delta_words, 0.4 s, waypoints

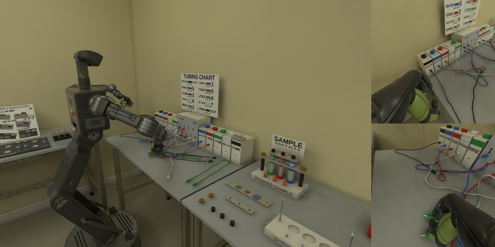R -243 592 1280, -45 89 -6, 15 14 98, 3, tips 19 33 107, 18 57 109, 6 45 63, -10 42 56, -22 41 51. L -524 375 1773, 18 90 -40, -92 0 -40, 17, tips 17 -24 106, 17 -69 108, 6 -44 74, -10 -40 66, -22 -39 59. Base. Camera 1445, 0 28 96, 100 1 0

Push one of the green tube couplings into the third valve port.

R left 7 down 1 away 10 tipaway 0 close 3t501513493i502488493m500500500r500500501l500500500 L away 1 close 1t500500500i499500500m500500500r500500500l500500500 B500500500
